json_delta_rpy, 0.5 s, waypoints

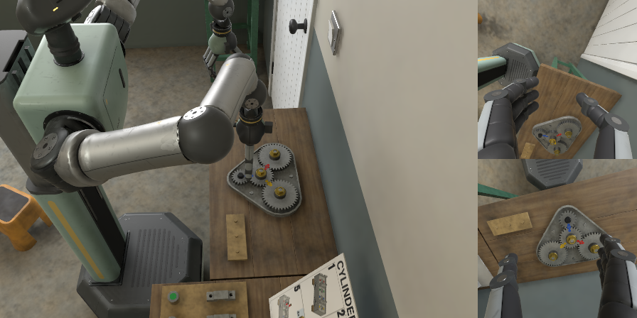R 475 -40 189, 0 0 -100, 10 99 0, 126, tips 0 -76 145, 23 74 147, 0 74 147, -23 74 147. L 400 339 192, 0 0 -100, 95 31 0, 60, tips 0 40 145, 23 -38 147, 0 -38 147, -23 -38 147. Base. Camera 432 -778 1093, 1 62 -78, 100 -2 -1

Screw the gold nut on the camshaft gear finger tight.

{"right": {"position": {"x": -10.0, "y": 3.9, "z": 3.4}, "rotation": {"roll": -0.4, "pitch": 0.3, "yaw": 4.1}, "thumb": {"thumb_x": 0.0, "thumb_y": 0.2, "thumb_z": 0.1}, "index": {"index_x": 0.0, "index_y": -0.9, "index_z": 0.3}, "middle": {"middle_x": 0.0, "middle_y": -0.1, "middle_z": 0.1}, "ring": {"ring_x": 0.0, "ring_y": -0.1, "ring_z": 0.1}}, "left": {"position": {"x": 0.7, "y": -0.2, "z": -0.3}, "rotation": {"roll": -0.1, "pitch": 0.2, "yaw": 0.4}, "thumb": {"thumb_x": 0.0, "thumb_y": -0.8, "thumb_z": -0.5}, "index": {"index_x": 0.0, "index_y": 0.1, "index_z": -0.4}, "middle": {"middle_x": 0.0, "middle_y": 0.3, "middle_z": 0.0}, "ring": {"ring_x": 0.0, "ring_y": -0.2, "ring_z": 0.1}}, "base": {"forward": 0.3, "left": -0.5, "turn_left": 0.0}}
